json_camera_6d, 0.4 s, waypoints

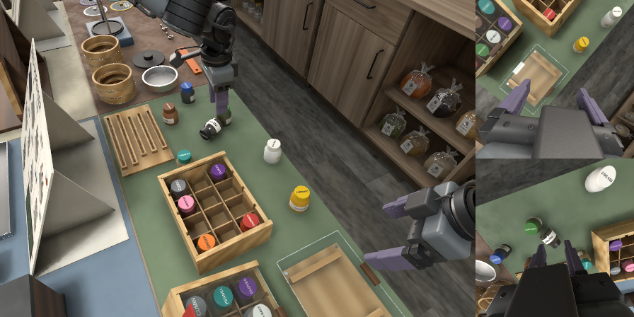R -48 -139 755, -1 64 77, 36 72 -59, 38. L 239 122 483, -37 40 84, 54 -64 54, 94. Base. Camera 1415, 1 -64 -77
{"right": {"position": [-0.048, -0.139, 0.755], "rotation": [0.934, -0.267, 0.238, 0.357, 0.723, -0.592], "gripper": 0.038}, "left": {"position": [0.239, 0.122, 0.483], "rotation": [-0.756, -0.654, -0.021, 0.540, -0.642, 0.544], "gripper": 0.094}, "base": [0.000, 0.000, 0.000]}

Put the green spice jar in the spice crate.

{"right": {"position": [-0.038, -0.167, 0.810], "rotation": [0.958, -0.212, 0.194, 0.287, 0.741, -0.607], "gripper": 0.038}, "left": {"position": [0.239, 0.122, 0.484], "rotation": [-0.757, -0.653, -0.021, 0.540, -0.642, 0.544], "gripper": 0.094}, "base": [0.000, 0.000, 0.000]}
